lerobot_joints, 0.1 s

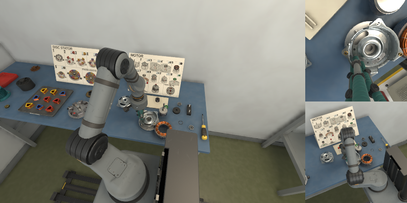R joints 22 81 43 113 -9 27 -19, 123 -403 54, -2 -1 -100, -100 -2 2, 10. Torso joints 855. Base. Camera -46 92 816, 12 -64 -76, -98 -18 0
{"j1.pos": 22.0, "j2.pos": 80.8, "j3.pos": 43.2, "j4.pos": 112.7, "j5.pos": -9.1, "j6.pos": 26.8, "j7.pos": -18.5, "grip.pos": 8, "t1.pos": 855.0, "forward.pos": 0.0, "left.pos": 0.0, "turn_left.pos": 0.0}

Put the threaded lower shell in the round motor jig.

{"j1.pos": 21.8, "j2.pos": 81.0, "j3.pos": 44.5, "j4.pos": 112.5, "j5.pos": -8.9, "j6.pos": 25.6, "j7.pos": -18.2, "grip.pos": 0, "t1.pos": 855.1, "forward.pos": -0.1, "left.pos": 0.0, "turn_left.pos": 0.0}
